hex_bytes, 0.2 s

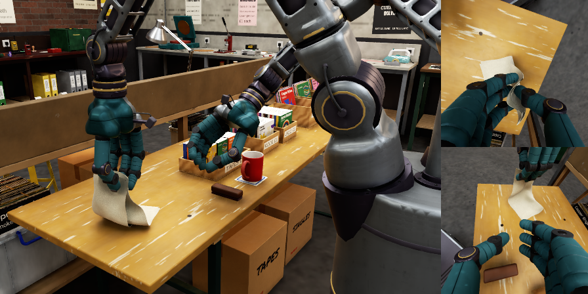R -42 439 1122, -59 68 -45, -71 -17 68, 25, tips 0 -28 232, 37 25 235, 0 25 234, -37 25 235. L -277 429 949, -1 100 0, -30 0 -95, 0, tips 0 14 232, 37 -2 231, 0 -14 236, -37 0 232. Camera 580, 0 33 94, 100 -1 0

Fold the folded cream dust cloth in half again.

800800800800800800E0C800800800800800800800800800800800800800801800800800800FFF800800800800800800800800800800800800
